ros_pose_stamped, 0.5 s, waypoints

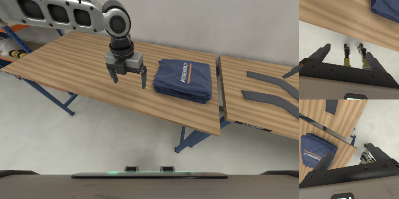R 304 -456 1088, 17 -5 -98, -92 -36 -14, 110. L 408 81 1014, 0 1 -100, -24 -97 -1, 110. Base. Head 0 54. Camera 111 0 1309, 58 0 -81, 0 -100 0
right_pose: {position: {x: 0.3044, y: -0.4564, z: 1.0881}, orientation: {x: -0.821, y: 0.564, z: -0.087, w: 0.026}}
right_gripper: {position: 0.1098}
left_pose: {position: {x: 0.4084, y: 0.0813, z: 1.0143}, orientation: {x: -0.992, y: 0.123, z: -0.001, w: 0.004}}
left_gripper: {position: 0.1100}
base: {forward: 0.0000, left: 0.0000, turn_left: 0.000}
head: {pan: 0.000, tilt: 0.949}

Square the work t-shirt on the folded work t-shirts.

right_pose: {position: {x: 0.3060, y: -0.4564, z: 1.0872}, orientation: {x: -0.822, y: 0.563, z: -0.085, w: 0.023}}
left_pose: {position: {x: 0.4101, y: 0.0813, z: 1.0134}, orientation: {x: -0.992, y: 0.123, z: 0.001, w: 0.003}}
base: {forward: 0.0023, left: 0.0000, turn_left: 0.000}
